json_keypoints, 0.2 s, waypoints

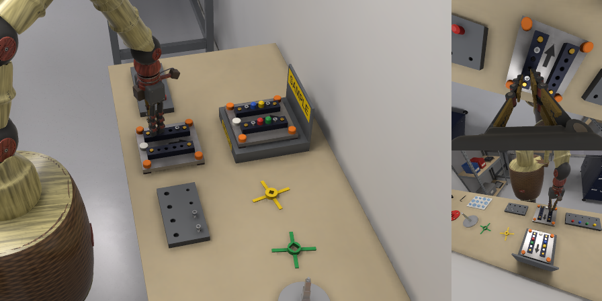R 419 339 65, 0 0 -100, 35 -94 0, 18. Base. Camera 308 -1055 1298, 17 70 -69, 97 -23 0
{"arm": {"points": [418.3, 339.5, 185.0, 411.9, 357.3, 65.0, 425.3, 321.7, 65.1]}, "base": [0.0, 0.0, 0.000]}

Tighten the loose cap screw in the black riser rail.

{"arm": {"points": [418.7, 339.2, 185.1, 414.3, 348.1, 65.1, 423.7, 330.3, 65.1]}}
